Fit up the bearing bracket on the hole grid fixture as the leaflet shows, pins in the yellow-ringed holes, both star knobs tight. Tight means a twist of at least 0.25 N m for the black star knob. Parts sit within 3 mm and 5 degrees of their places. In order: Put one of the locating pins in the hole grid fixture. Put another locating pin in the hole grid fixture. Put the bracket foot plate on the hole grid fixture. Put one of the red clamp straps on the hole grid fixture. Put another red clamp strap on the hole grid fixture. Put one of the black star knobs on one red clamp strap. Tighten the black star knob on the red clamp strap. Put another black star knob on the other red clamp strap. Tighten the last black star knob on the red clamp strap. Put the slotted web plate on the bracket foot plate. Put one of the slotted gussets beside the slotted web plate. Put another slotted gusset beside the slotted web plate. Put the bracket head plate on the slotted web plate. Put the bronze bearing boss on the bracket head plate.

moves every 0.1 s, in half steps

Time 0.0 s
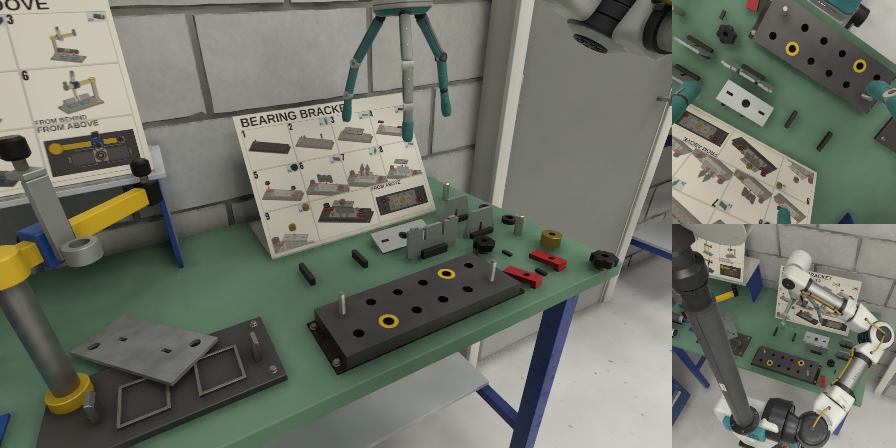C527 R524534396500600500411500454175t500404700i583548700m417548700e606500406

R501498497
R508494509t500506500i495497500m505497500e519486500
R522488526t500512500i490494500m510494500e539468498
R542498551t500511500i490494500m510494500e574454497
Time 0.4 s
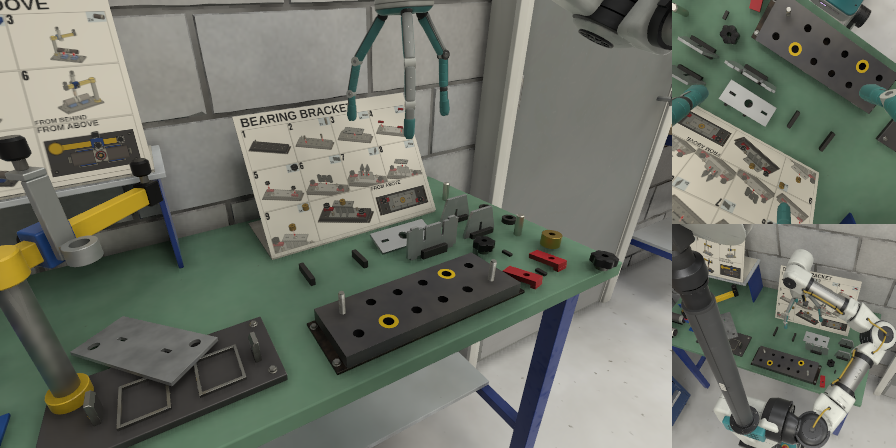C527 R525533398500600500411500454165t500411700i577544700m423544700e608498406

R561522573t500511500i491495500m509495500
R573548588t500511500i490495500m510495500
R580566599t500511500i491495500m509495500
R582576602t500511500i491495500m509495500
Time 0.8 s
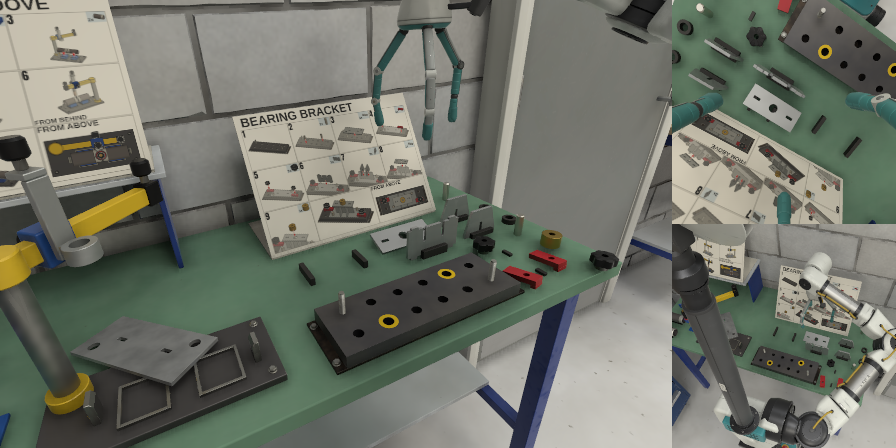C527 R537540412500600500411500454132t500428700i563536700m437536700e621498407

R582578602t500511500i491494500m509494500e601476487
R581580600t500511500i491494500m509494500e596470483
R582576602t500511500i490494500m510494500e589478483
R581578600t500511500i490495500m510495500
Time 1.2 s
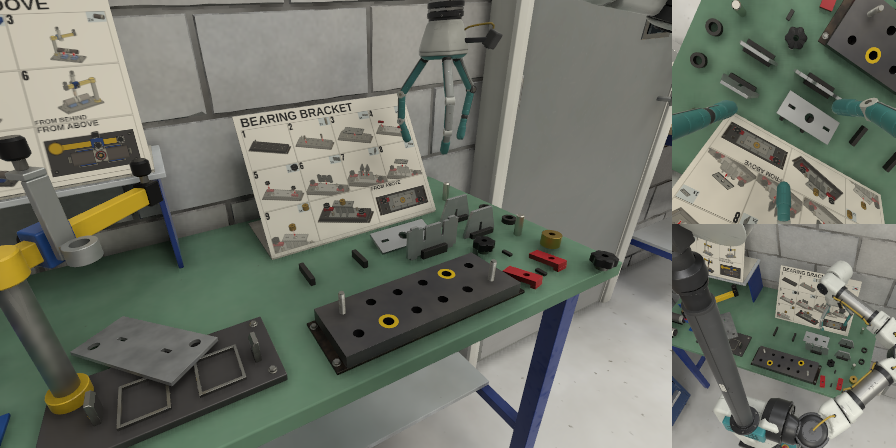C527 R549552427500600500411500454103t500443700i550529700m450529700e635497405

R580580606t500511500i490495500m510495500
R575580606t500512500i490494500m510494500
R572578606t500512500i490494500m510494500
R566578610t500512500i490494500m510494500
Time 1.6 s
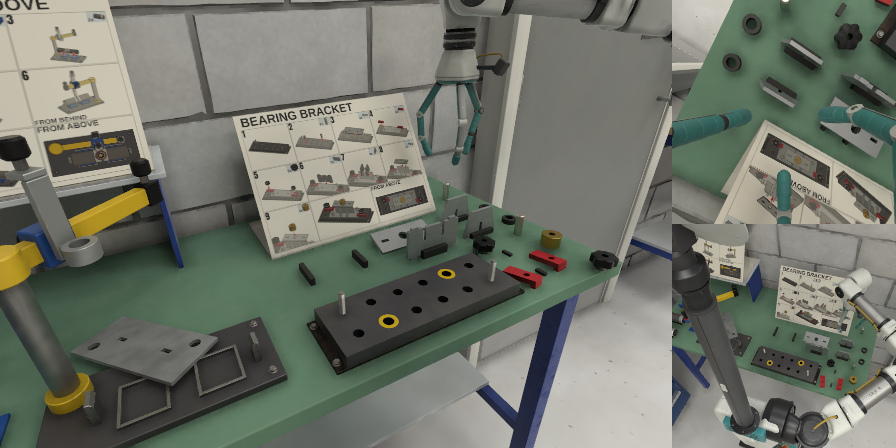C527 R561565444500600499411499454072t500459700i537522700m463522700e642503405

R556580614t500512500i489494500m511494500e500536504
R541578616t500513500i489494500m511494500
R525574613t500511500i489494500m511494500
R512568597t500506500i495497500m505497500
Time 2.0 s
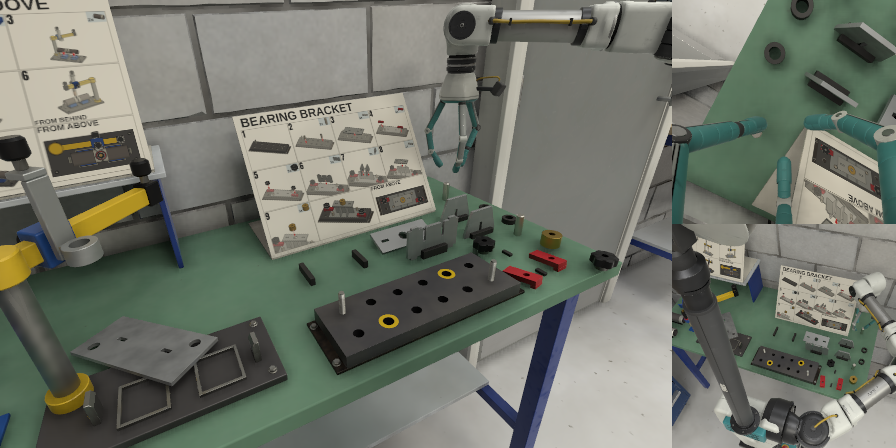C527 R567577462500600499411499454041t500475700i524514700m476514700e641508406

R504564576t500503500i495497500m505497500
R501550549t500505499i495497499m505497499
R500530526t500509498i489494497m511494497
Rt500499500i500499500m500499500
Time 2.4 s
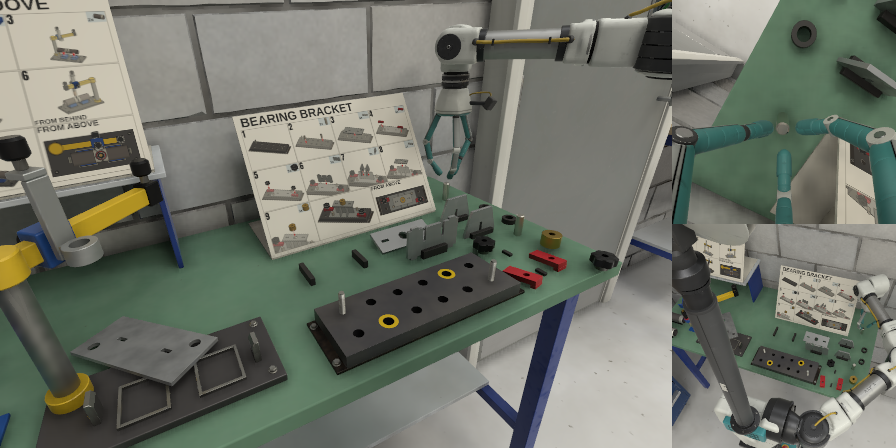C527 R567585470500600499411500454023t500483698i515509698m485509698e635512407

Ri503502501m497502501
hold
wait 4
R498494494
hold
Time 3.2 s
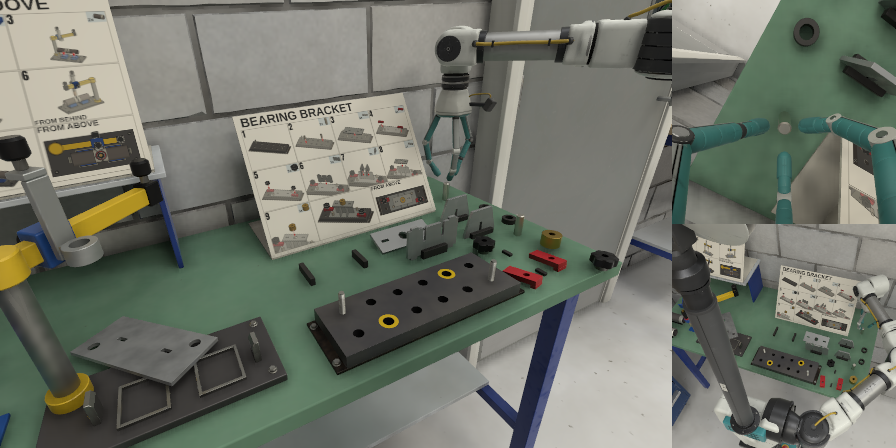C527 R567585470500600500411500454034t500477700i520512699m480512699e635513407

hold
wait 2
R498510497
R498522497
R498536497
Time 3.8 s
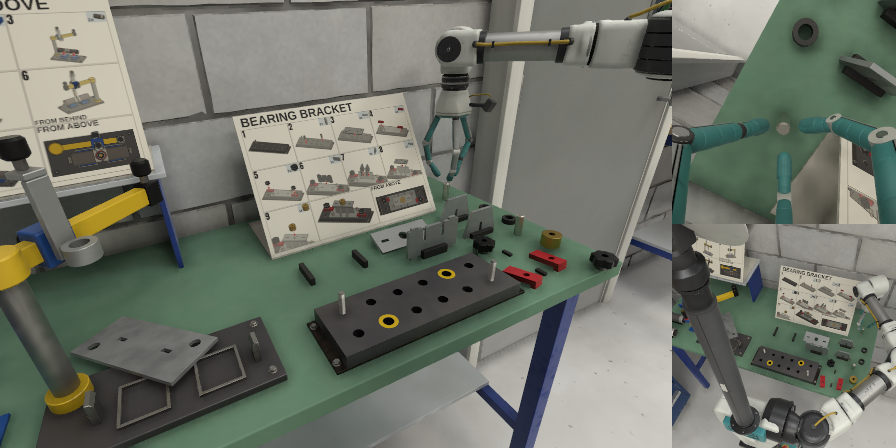C527 R567586470500600500411500454034t500477700i520512699m480512699e635513407

R498540497
R498536497
R499528498
R499516498
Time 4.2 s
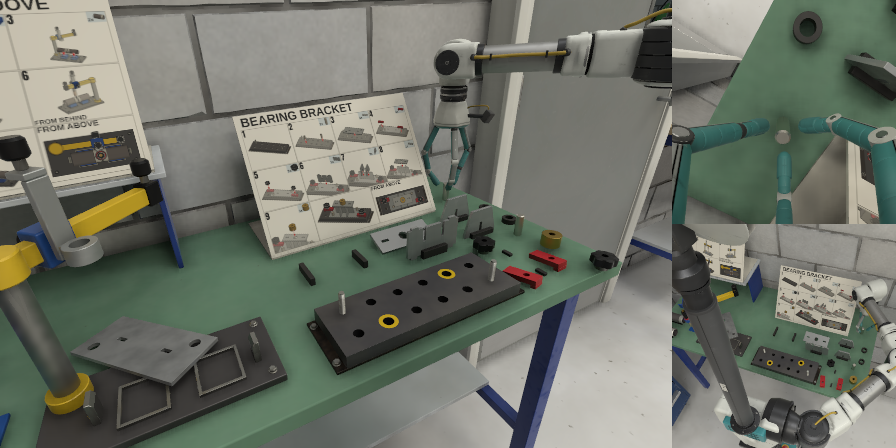C527 R567592470500600500411500454034t500477700i520512699m480512699e635516407

hold
R498502497
hold
hold
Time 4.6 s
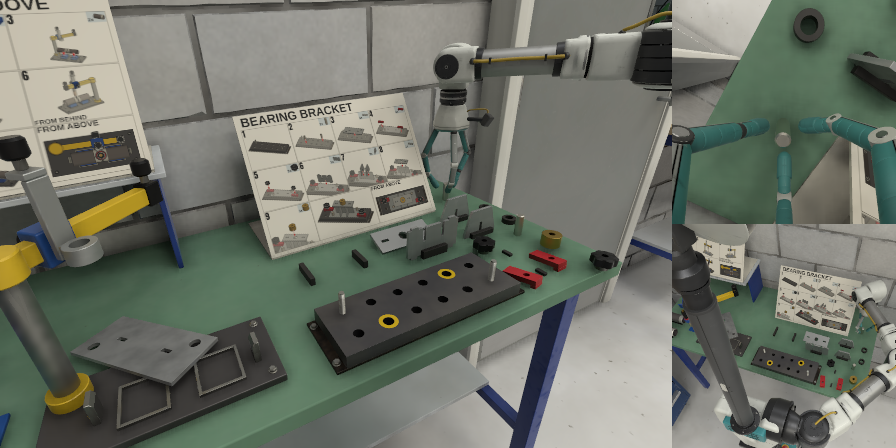C527 R567593470500600500411500454034t500477700i520512699m480512699e635517407

hold
Rt500503500i498498500m502498500
Rt500508500i493496500m507496500
Ri494496500m506496500
Rt500505498i494497498m506497498
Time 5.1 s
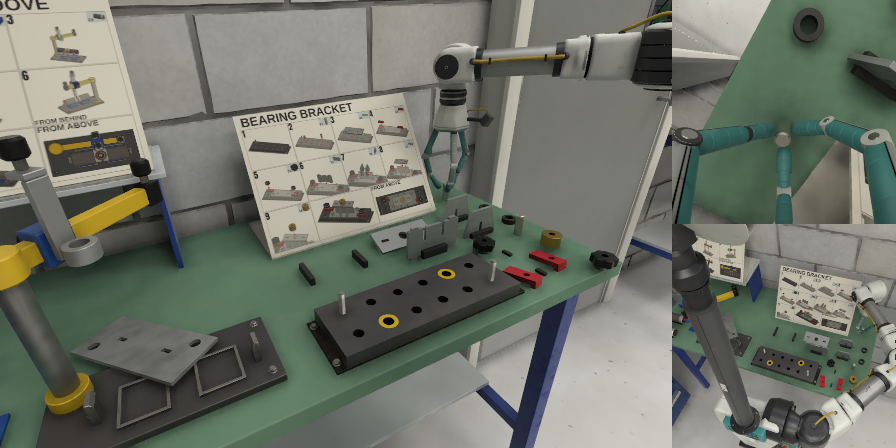C527 R567593470500600500411500454019t500485699i514508699m486508699e635517407

Rt500502500i499499500m501499500
Rt500504501i497498501m503498501
Rt500503501
Rt500501500i498499500m502499500
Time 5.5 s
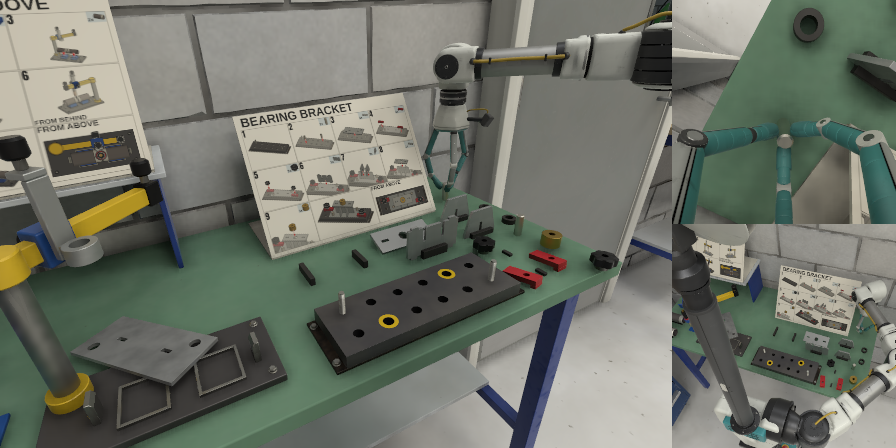C527 R567593470500600500411500454014t500487700i512507700m488507700e635517407

Rt500505498i493496497m507496497
Rt500510496i488493494m512493494
Rt500510496i487493495m512493495
Rt500511496i486492494m513493494
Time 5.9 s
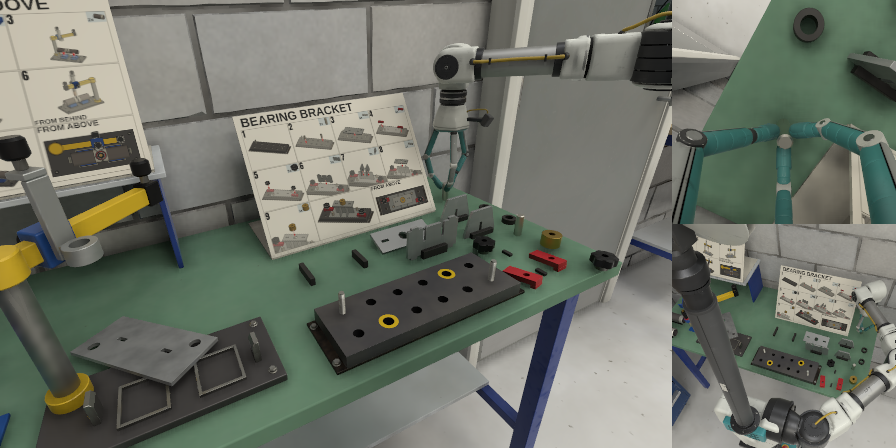C527 R567593470500600500411500454011t500489699i511506699m490506699e635517407

hold
Ri486491494m514492494
hold
hold
R500474496
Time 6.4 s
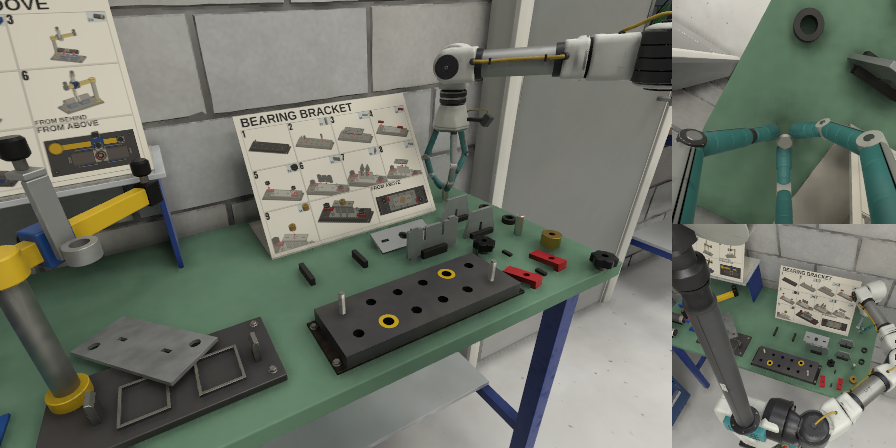C527 R567593470500600500411500454011t500489699i511506699m490506699e635517407

R498450494
R495422482
R491406463
R482406435
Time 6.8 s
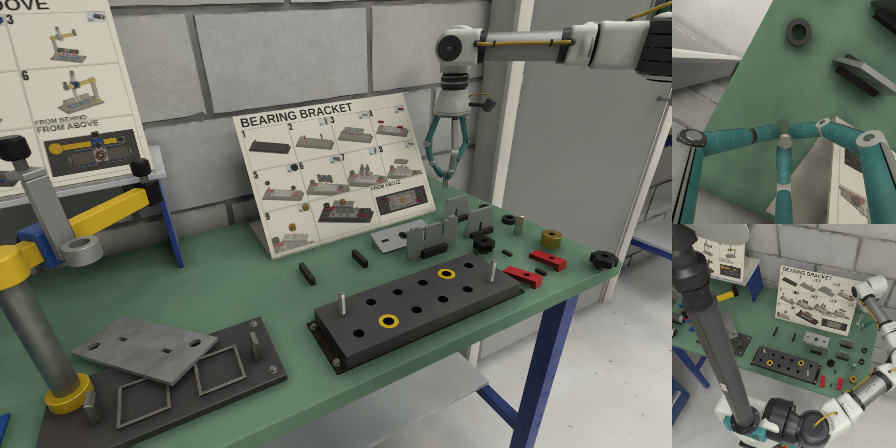C527 R566583468500600500411500454011t500489699i511506699m490506699e636513407

R476416406
R469438382
R466460365
R466476358e529488493
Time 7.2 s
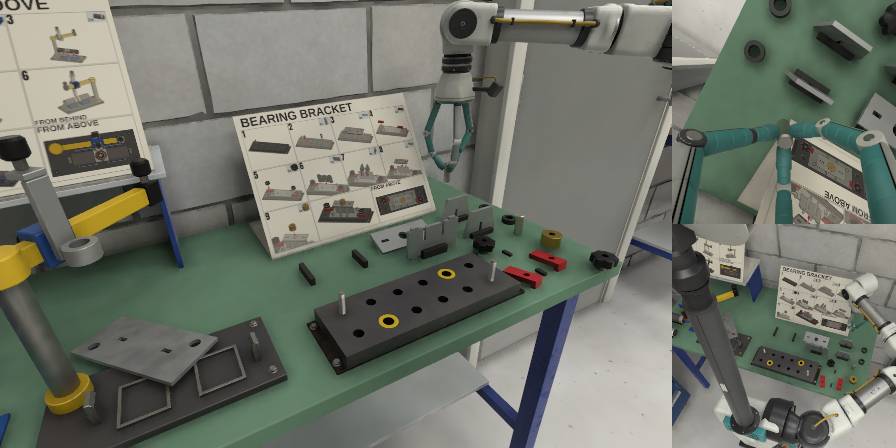C527 R562574451500600501411500454011t500489699i511506699m490506699e641510406

R464482355
R463484353
R463486353
R463488353
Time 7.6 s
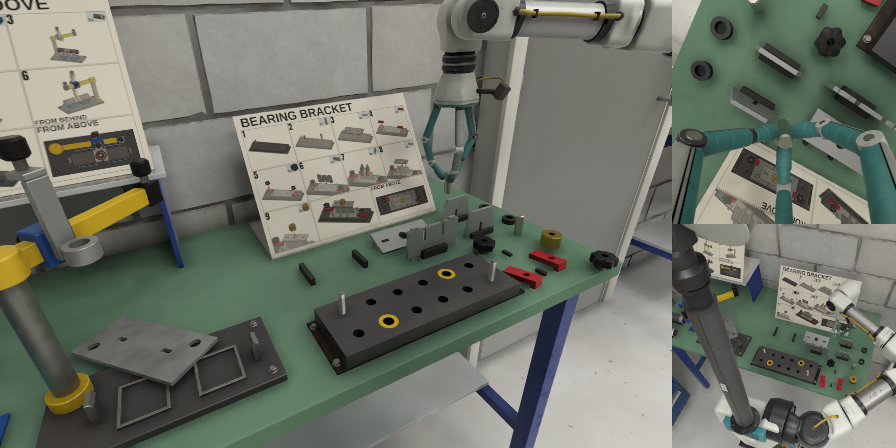C527 R556572429500600501411500454011t500489699i511506699m490506699e644508405

R464488352e491490501
R464490352e485488503
R463490353e476482503
R463490353
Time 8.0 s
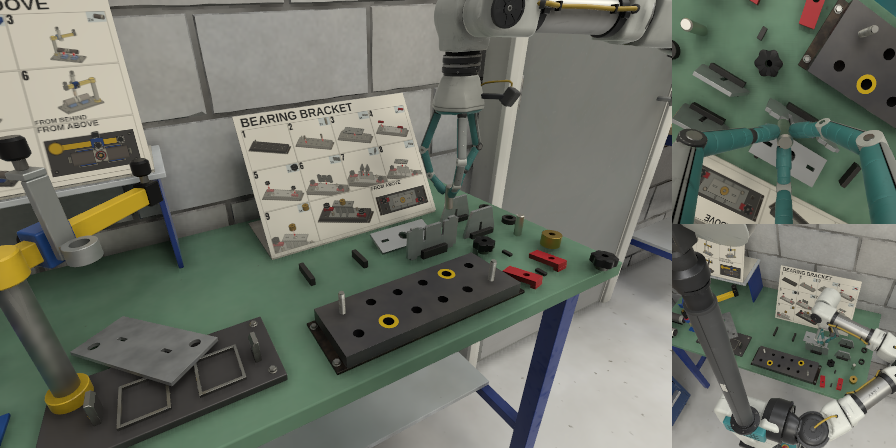C527 R551571410500600501411500454011t500489699i511506699m490506699e642506405

R463494353
R465508356
R469526366
R473550391
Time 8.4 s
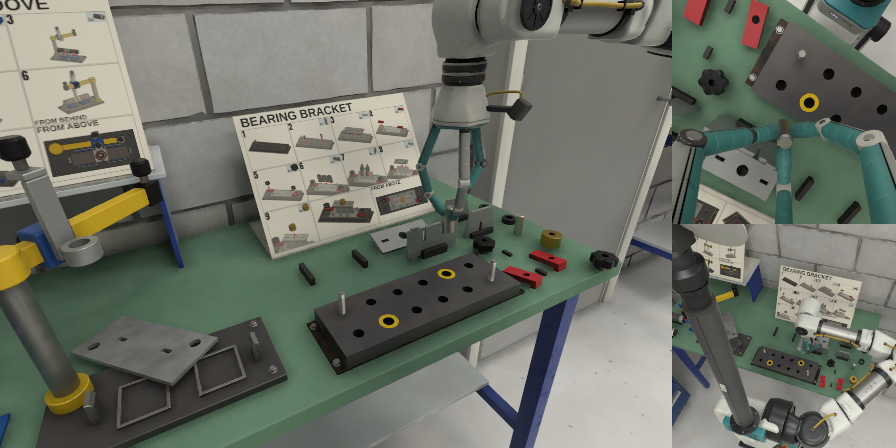C527 R545572386500600501411500454011t500489699i511506699m490506699e635504407

R481566422i486491493m513493495
R489570453
R495562474
R498540489
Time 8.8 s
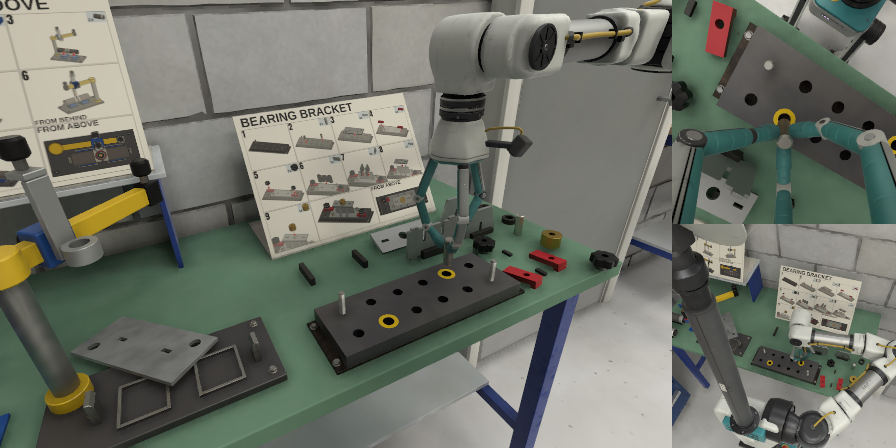C527 R543583379500600500411500454011t500489699i511506698m490506699e630510408

hold
hold
R500502496
hold
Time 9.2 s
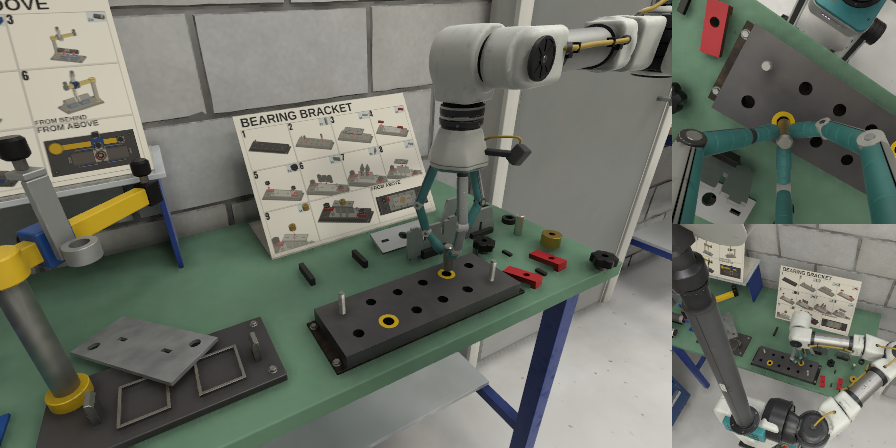C527 R543584379500600500411500454011t500489699i511506698m490506699e630512408

hold
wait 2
R499498498501500502500
R500502500502500506500
R503504501
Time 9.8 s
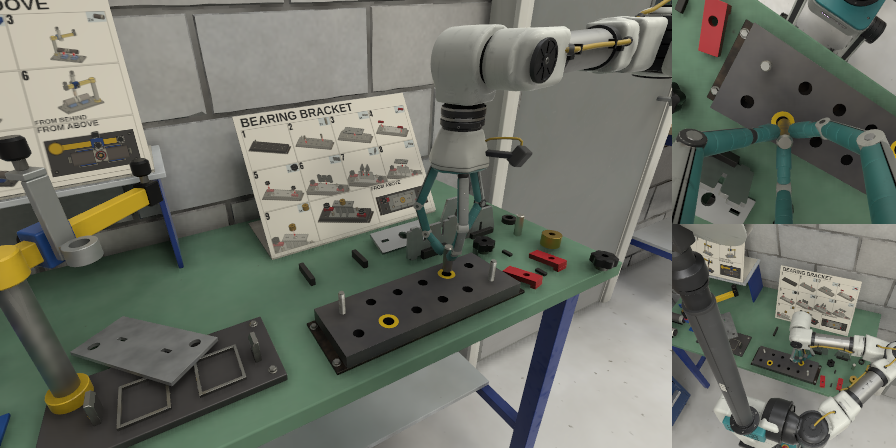C527 R543585379499600500411499454011t500489699i511506698m490506699e630512408

R503506501
R500508500499500503500
R499510498
R498510497i485492494
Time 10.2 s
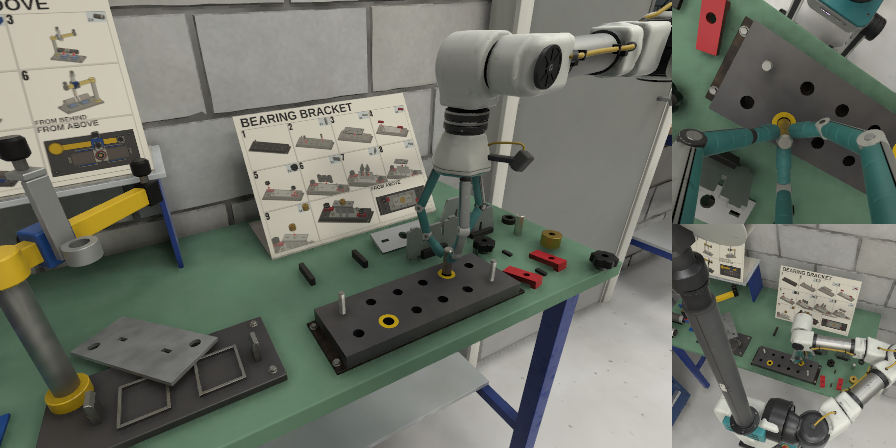C527 R543586379497600500411497454011t500489699i511506698m490506699e632513408

R499512498
R498512497
R499512498e504504500
R501512497e504502500
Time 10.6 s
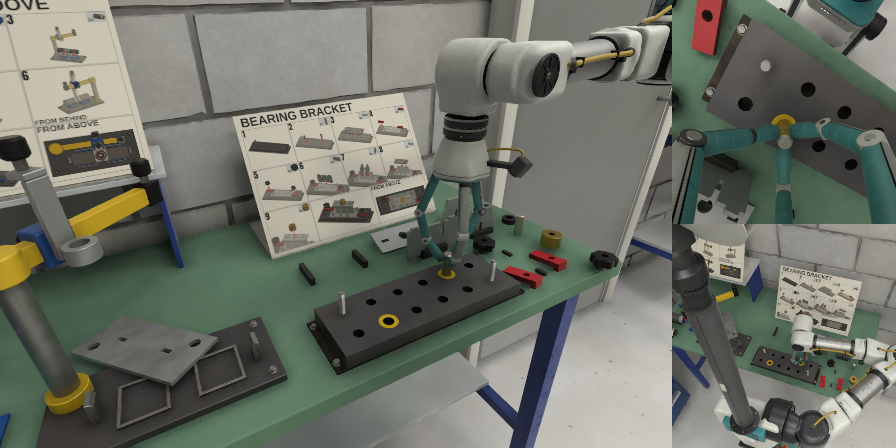C527 R543589379497600500411497454011t500489699i511506698m490506699e632515408

R501512497
R501512497
R498512497
R498512497
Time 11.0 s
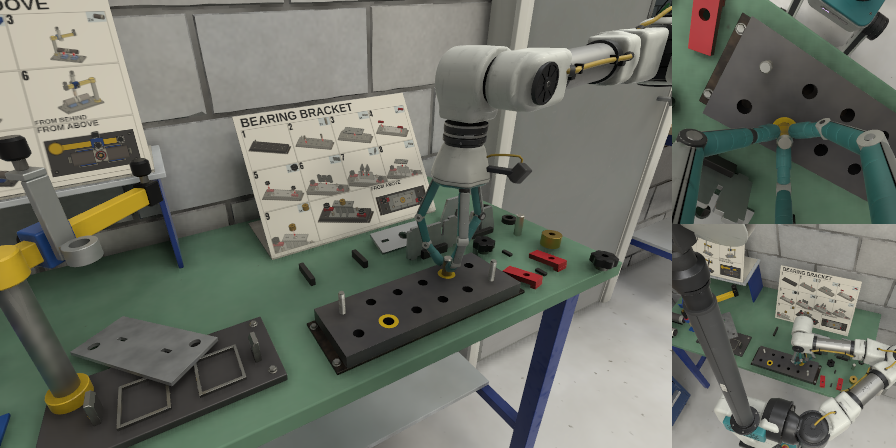C527 R543591379497600500411497454011t500489699i511506698m490506699e632515408

R498512497
R500510496
hold
hold
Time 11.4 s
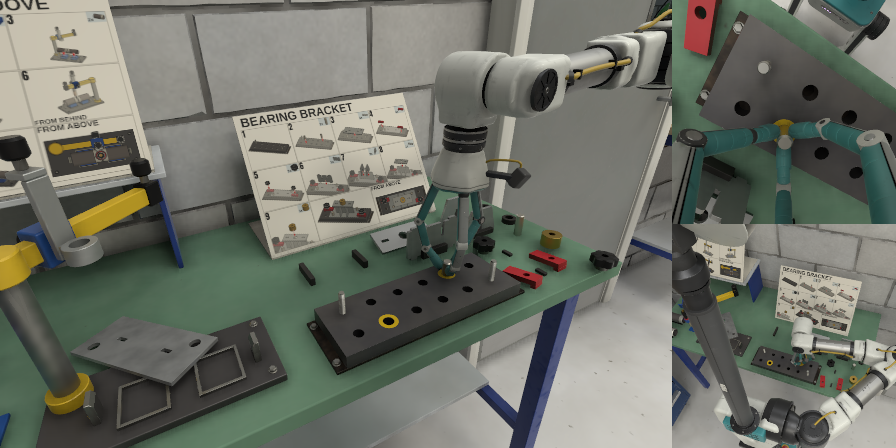C527 R543592379497600500411497454011t500489699i511506698m489506699e632516408

R499500498
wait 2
Rt500505498i493496497m507496497
Rt500499500i499500500m500500501
Ri501500500m499500500
Rt500499500i501501500m499501500
Rt500498500i502501500m499501499
Rt500497500i502501500m498501500
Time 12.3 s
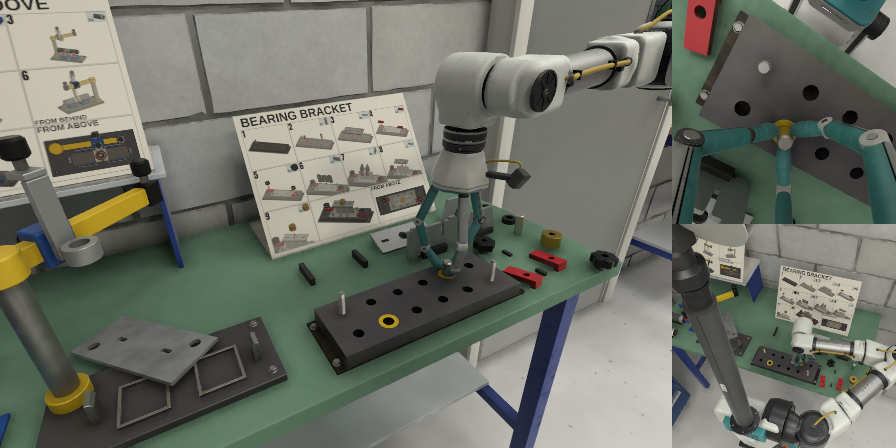C527 R543593379497600500411497454015t500487699i513507699m488507699e632516408

Rt500491500i507504500m493504500
hold
Rm495503500
Rt500498501i502501501
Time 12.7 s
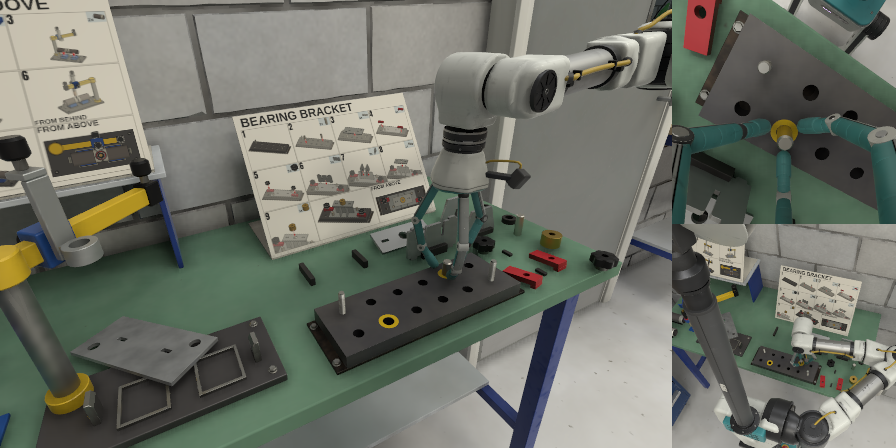C527 R543593379497600500411497454032t500478699i520511699m480511699e632516408

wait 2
R498488497
R498468497
R508446505
R527432520
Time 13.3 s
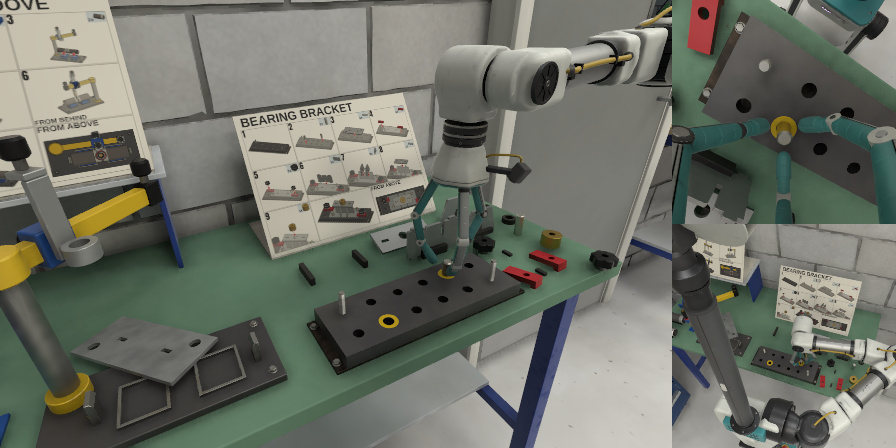C527 R543589379497600500411497454034t500477700i520511700m480511699e632515408

R553436542
R579452564501500497500
R596472576e618490469
R607486586e623500462
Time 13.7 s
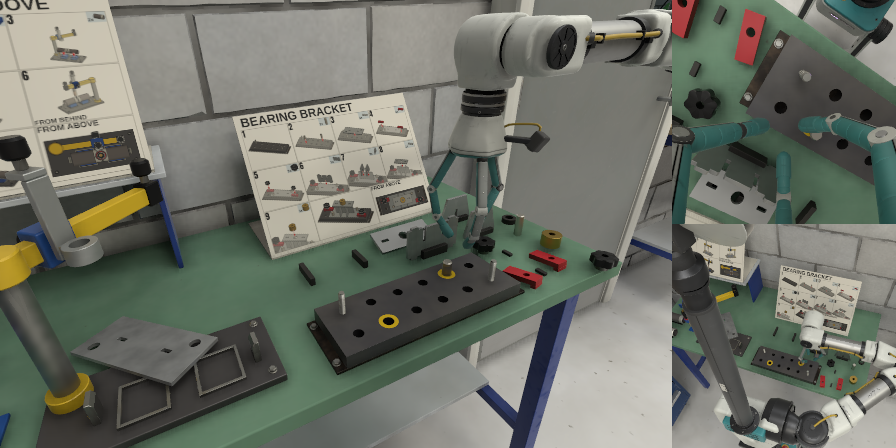C527 R553581387497600500411497454034t500477700i520511700m480511699e645511405

R610494591501500497500e621500456
R610498594
R610498594501500497500
R610500594
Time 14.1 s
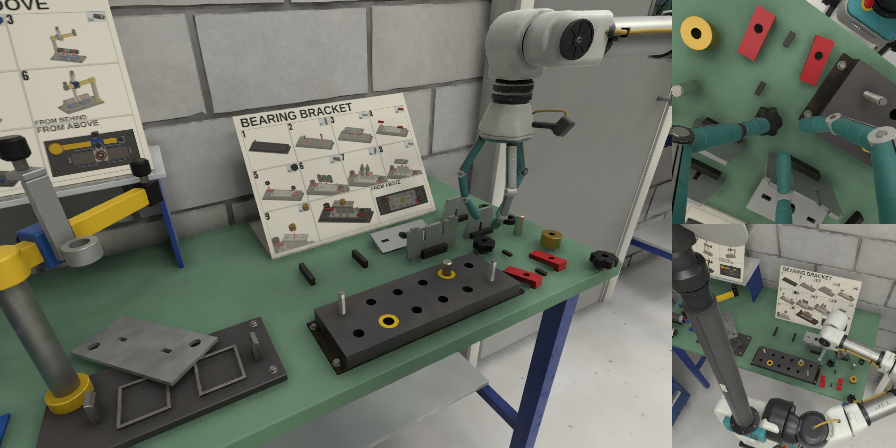C527 R570581402498600500411498454034t500477700i520511700m480511699e663511398

R607500588502500496500
R601504583
R589510572502500496500
R571520559
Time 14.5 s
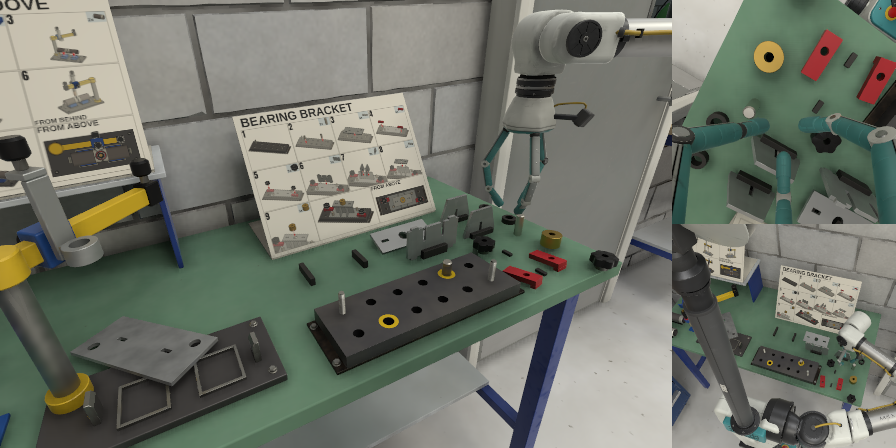C527 R585582415499600500411499454034t500477700i520511700m480511699e675513391

R549522540
R528518522
hold
hold
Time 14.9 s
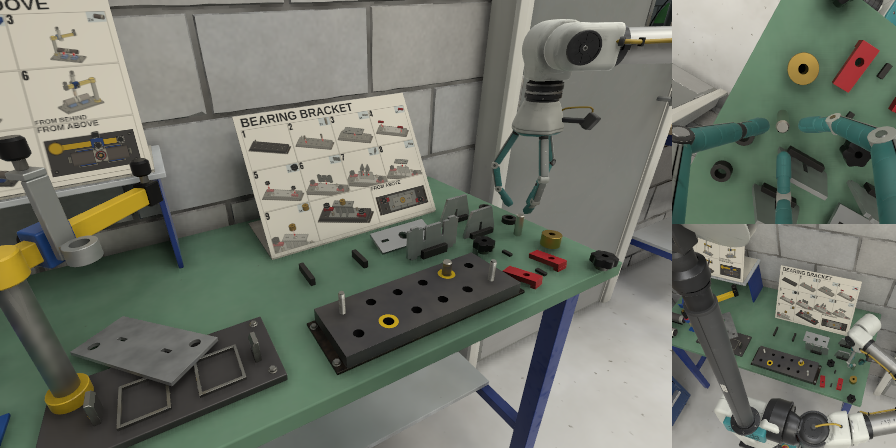C527 R592585420500600500411500454034t500477700i520511700m480511699e678515389

hold
hold
R498508497
R498520497
R498532497499500498500
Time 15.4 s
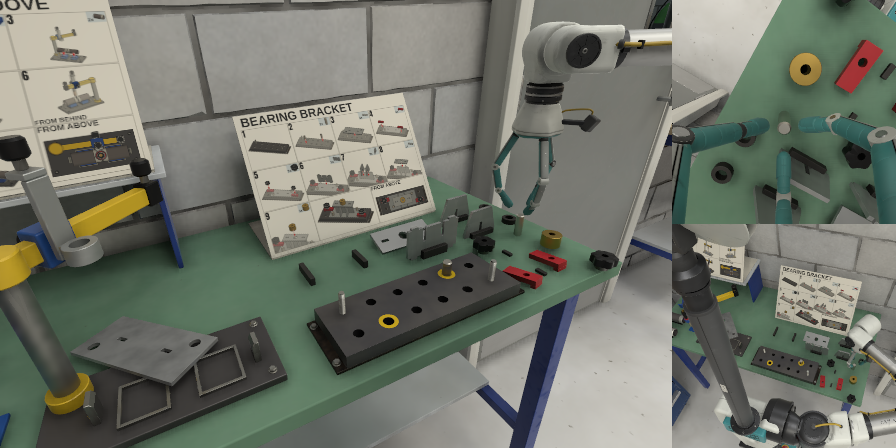C527 R592586420500600501411500454034t500477700i520511700m480511699e678515389

R501536497
R499532498
R501528497e503504498
hold
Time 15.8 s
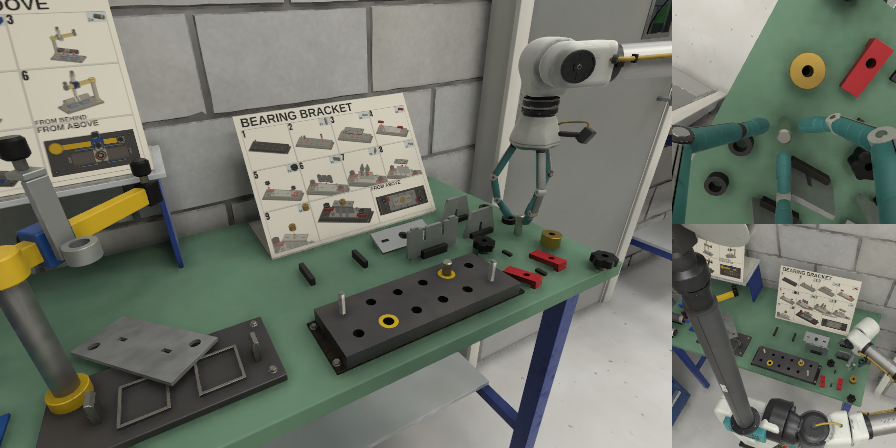C527 R592592420500600500411500454034t500477700i520511700m480511699e678517389

hold
hold
hold
hold
Rt500506500i494497500m504498501
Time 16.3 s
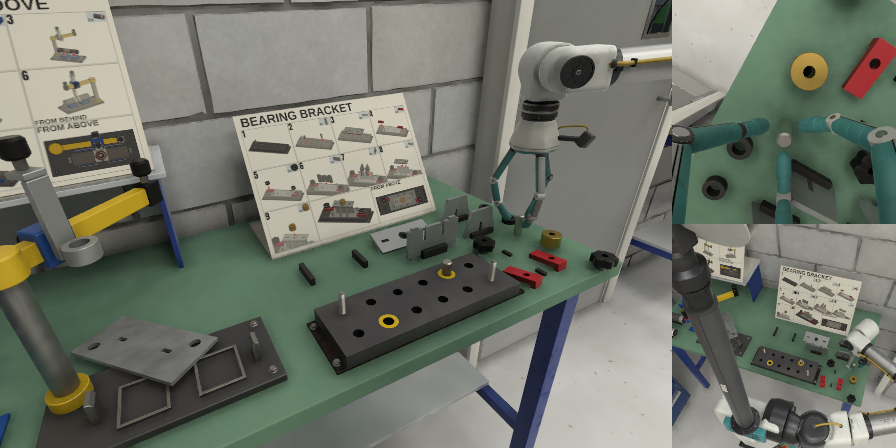C527 R592593420500600500411500454033t500477700i520511700m480511699e678517389

Rt500512500i490494500m509495501
Rt500507500i494497500m506497500
Rt500506498i493496497m507496497
Rt500510496i487493495m512493495
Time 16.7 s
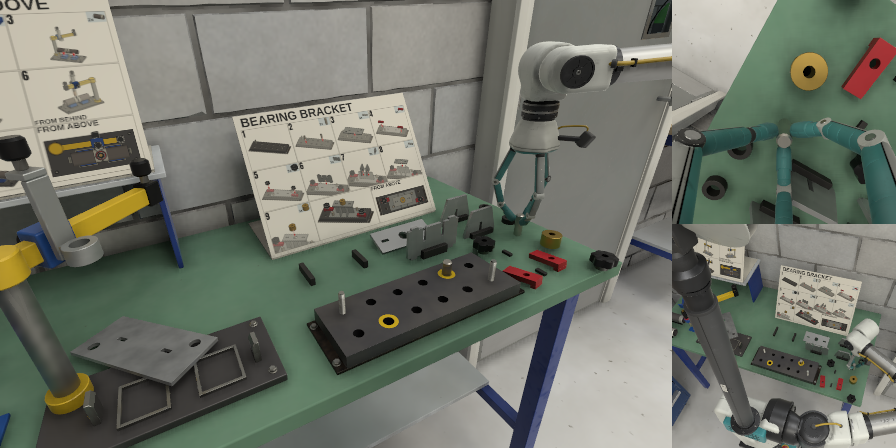C527 R592593420500600500411500454013t500488699i511506699m489506698e678517389

hold
Rt500508498
Rm511494496
Rt500508498i489493496
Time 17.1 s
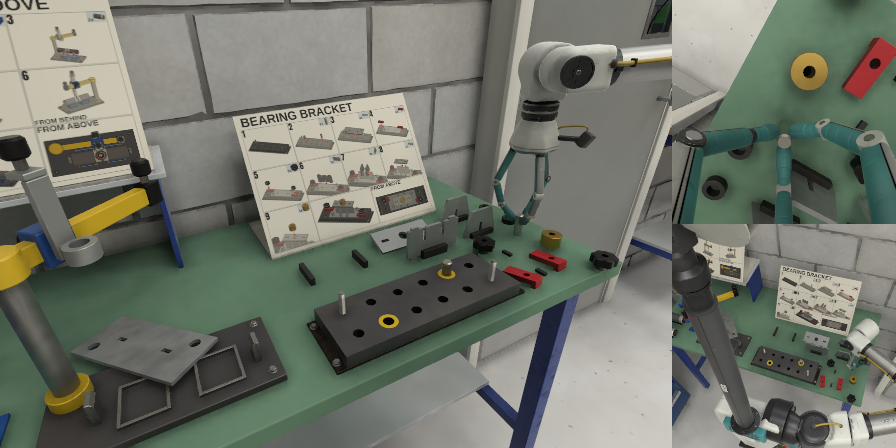C527 R592593420500600500411500454011t500489699i510506699m489506698e678517389

Rm512494496
Ri488493496
Rt500509497
Ri487493495
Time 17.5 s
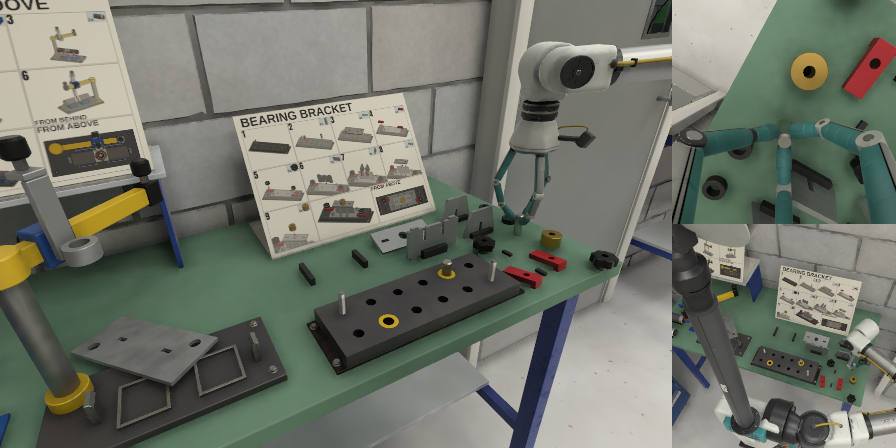C527 R592593420500600500411500454011t500489699i510506699m489506699e678517389

R498486497i487492495m513493496
R498464497t500510497m513493495
R489436490
R478412481i486492494m514493494
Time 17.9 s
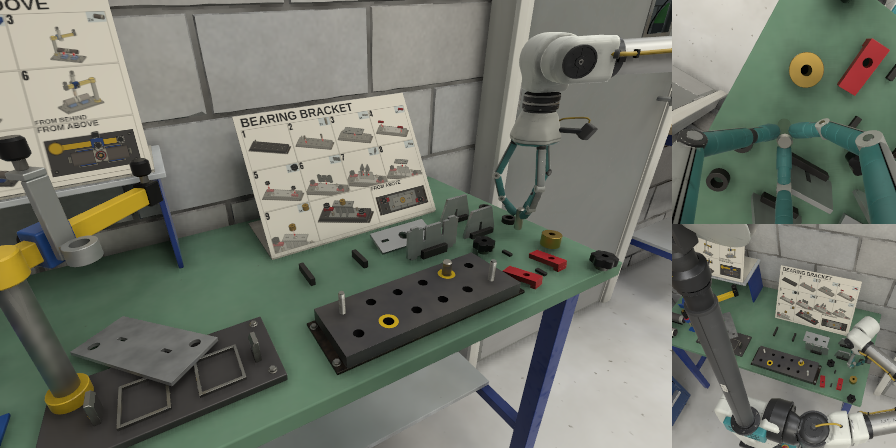C527 R592588420500600500411500454011t500489699i510506699m490506699e678516389

R458406460t500511496i485491493m515492494
R432414439i484491493
R409436418e441468538
R395460406
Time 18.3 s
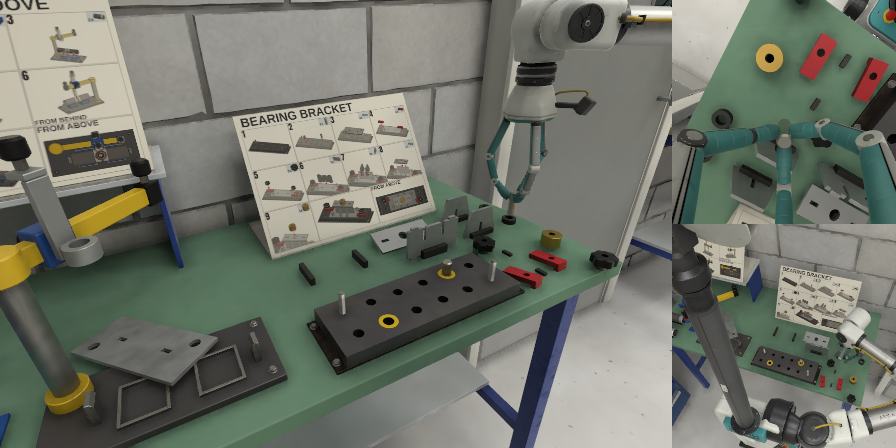C527 R582576411500600501411500454010t500489699i510506699m490506699e672511393

R389478398
R387490394
R387496394
R385498395e387484542
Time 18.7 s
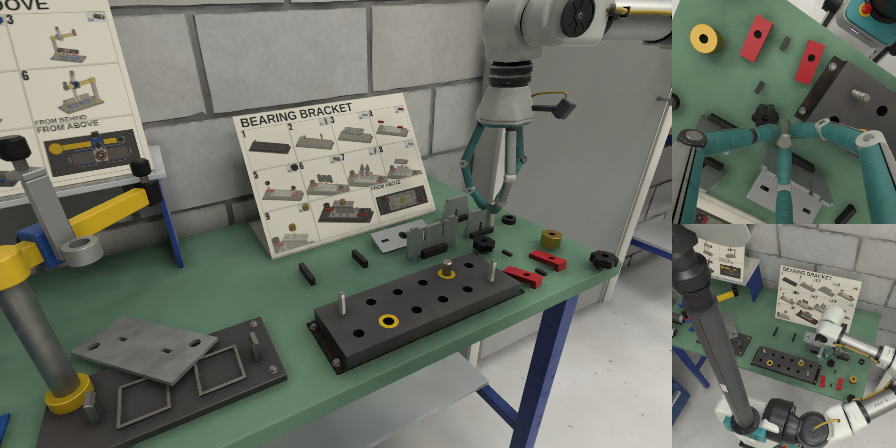C527 R565574396501600501411501454010t500489699i510506699m490506699e657508401

R385500395e379484537
R385498395e373482532
R385498395e367486526
R385496395e362484517
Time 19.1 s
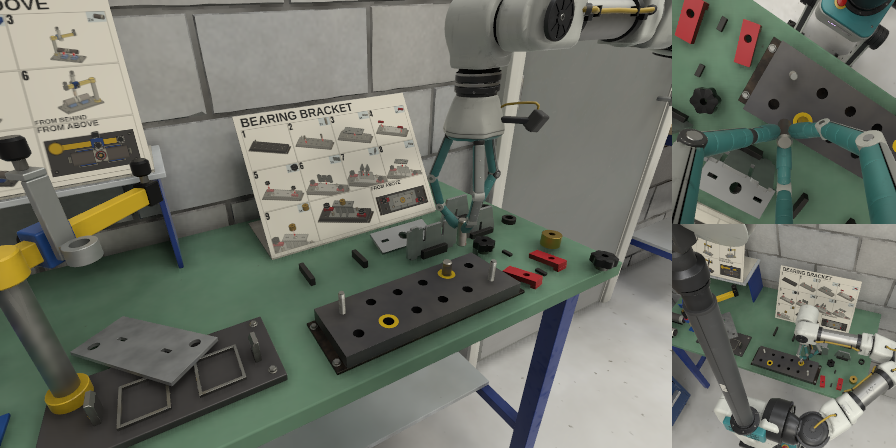C527 R547575381501600501411501454010t500489699i510506699m490506699e636505406

R384496394
R383496392
R386500393
R387506394
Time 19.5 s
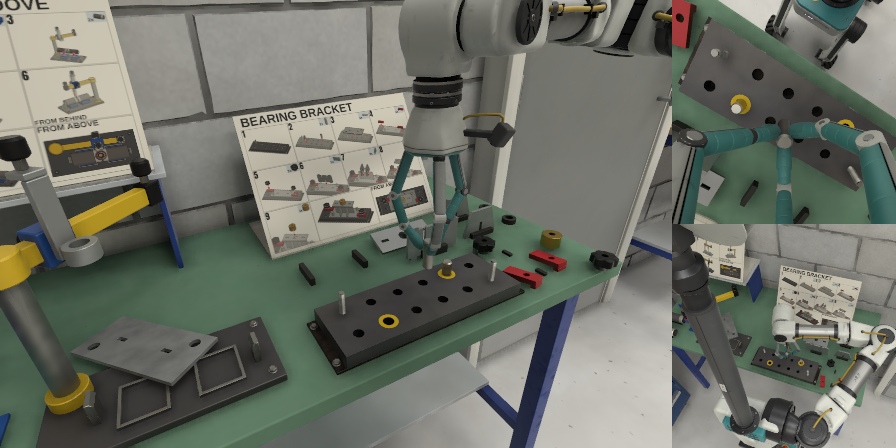C527 R529575365501600500411501454010t500489699i510506699m490506699e613503407

R397518402
R410534415
R433546436e417522482
R459552458
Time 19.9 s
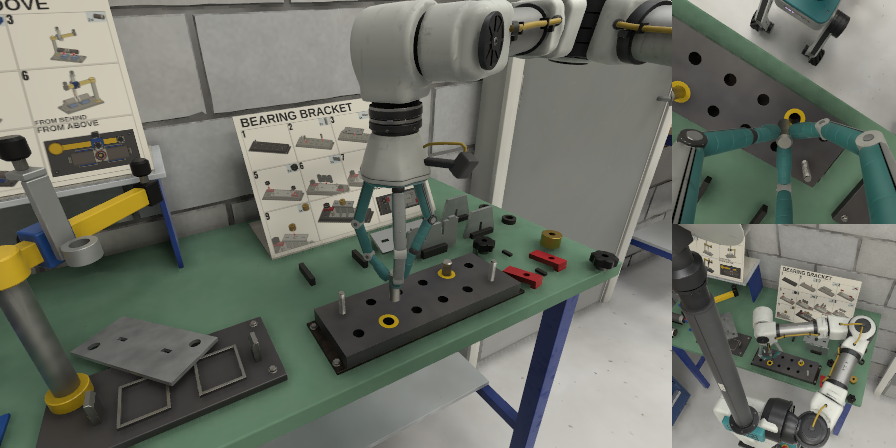C527 R516580353501600500411501454010t500489699i510506699m490506699e593504404

R479544478t500510497i484492494
R492528488
hold
hold
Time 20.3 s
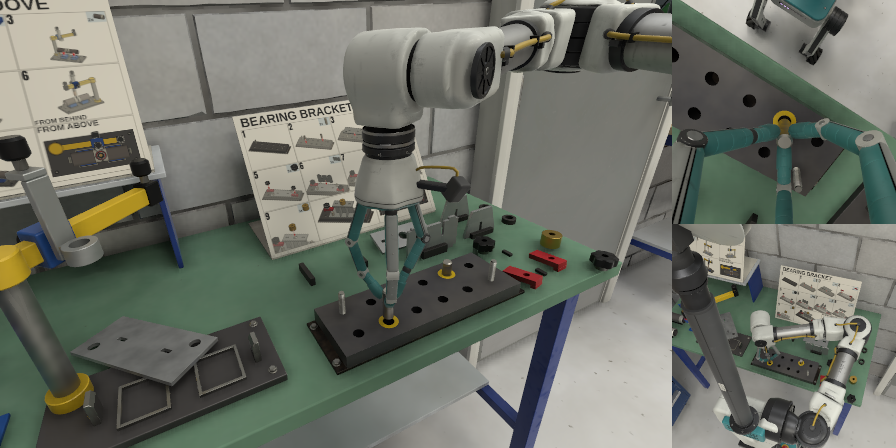C527 R515584352501600500411501454011t500489699i510506699m490506699e590507403

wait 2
R499498498
hold
R499500498
hold
R499500498
hold
R499498498
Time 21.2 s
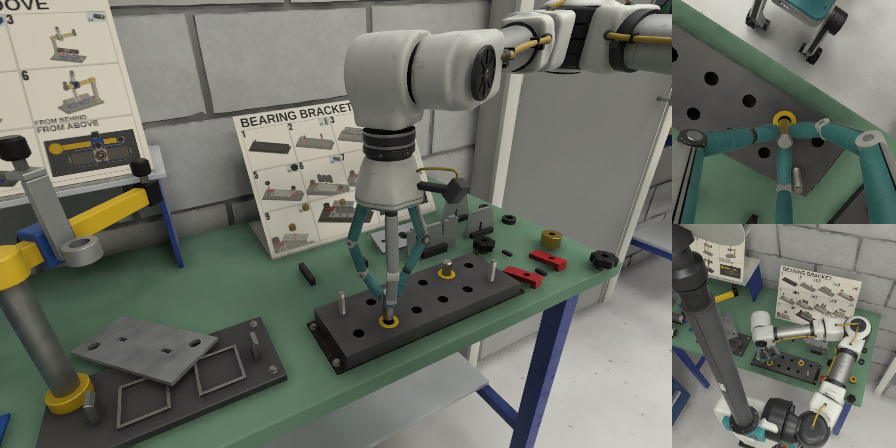C527 R514585352500600500411500454011t500489699i510506699m490506699e590507403

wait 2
R501498497501500502500
R501500497502500503500
R502502496
R501504494i483493493
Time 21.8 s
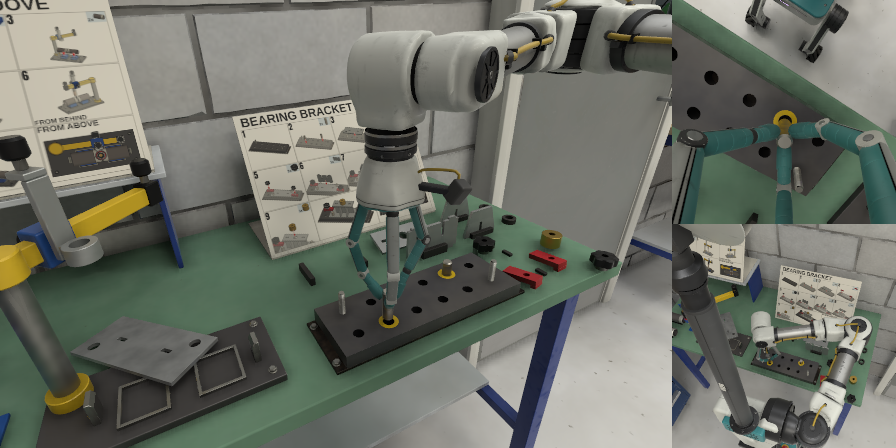C527 R515585352499600501411500454011t500489699i510506699m490506699e590507403

R501506494
R500508496
R500510496
R499512498
